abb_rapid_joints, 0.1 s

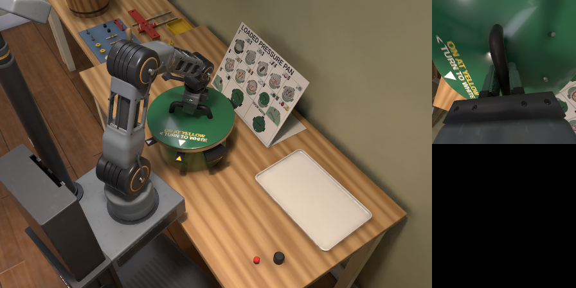R joints -12 15 118 14 52 60, 416 112 214, -11 18 -98, 85 53 0, 20. Torso joints 543. Base. Camera -262 -660 1254, 46 44 -77, 69 -73 0
MoveAbsJ [-11.7,14.6,118.4,14.4,52.1,60.3], vmax, fine, tool0;
g_MoveTo 19.8;
Set_torso [543.2];
Set_base [0.0,0.0,0.0];

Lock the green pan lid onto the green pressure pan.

MoveAbsJ [-11.6,15.4,118.8,14.6,51.0,59.9], vmax, fine, tool0;
g_MoveTo 1.0;
